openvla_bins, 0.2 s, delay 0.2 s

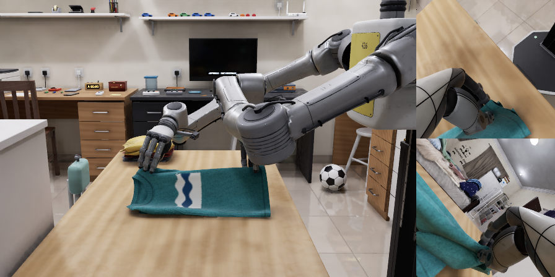R -166 86 1177, -35 91 -24, -5 -27 -96, 1, tips 18 45 132, 25 61 135, 7 63 135, -11 58 131. L 134 88 1160, -3 94 -35, -5 -35 -94, 2, tips 18 -44 132, 24 -61 134, 7 -62 135, -11 -59 131. Base. Camera 1222, 0 -97 -24

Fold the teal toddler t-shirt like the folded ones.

128 134 137 127 128 130 0 128 128 128 128 128 128 128 128 128 128 128 128 129 134 138 124 128 128 0 128 128 128 128 128 128 128 128 128 128 128 128 128 128 128
